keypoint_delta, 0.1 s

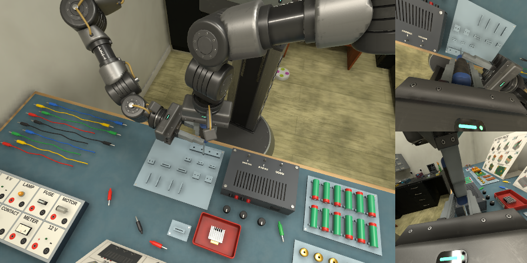R 5 547 324, 91 9 -39, -40 1 -92, 26. L 12 522 320, -3 100 2, -98 -3 20, 29. Base. Camera 719, -1 85 53, 100 2 0

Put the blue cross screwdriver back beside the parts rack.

R500500500489500475509500523 L500500501481500504522500496 B500500500
